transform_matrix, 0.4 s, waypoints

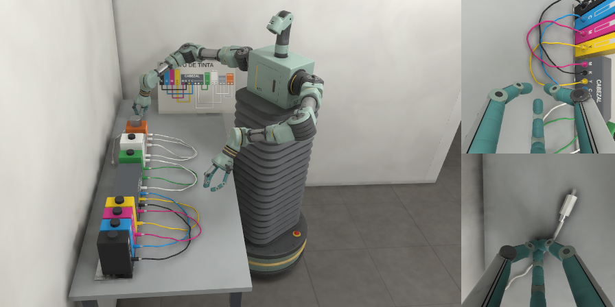R 442 -661 16, 17 -25 -95, -54 79 -30, 0, tips 0 -6 147, 6 3 147, -6 3 147. L 602 193 115, 64 0 -77, 77 0 64, 24, tips 0 20 147, 17 -10 147, -17 -10 146. Base. Camera 1441 1225 1181, -56 -61 -56, -76 65 4
right matrix: -0.824 -0.540 0.172 0.442 -0.567 0.785 -0.250 -0.661 0.000 -0.303 -0.953 0.016; gripper: 0.000; thumb: 0.000 -0.006 0.147; index: 0.006 0.003 0.147; middle: -0.006 0.003 0.147
left matrix: 0.002 0.768 0.641 0.602 1.000 -0.002 -0.002 0.193 0.000 0.641 -0.768 0.115; gripper: 0.024; thumb: 0.000 0.020 0.147; index: 0.017 -0.010 0.147; middle: -0.017 -0.010 0.146
base: 0.000 0.000 0.000

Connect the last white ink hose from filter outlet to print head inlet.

right matrix: -0.835 -0.548 0.045 0.423 -0.550 0.830 -0.090 -0.657 0.011 -0.100 -0.995 0.075; thumb: 0.000 0.003 0.142; index: -0.007 -0.004 0.139; middle: 0.005 -0.003 0.140
left matrix: 0.002 0.768 0.641 0.602 1.000 -0.001 -0.003 0.192 -0.002 0.641 -0.768 0.115; gripper: 0.023; thumb: 0.000 0.020 0.146; index: 0.018 -0.010 0.147; middle: -0.018 -0.011 0.147
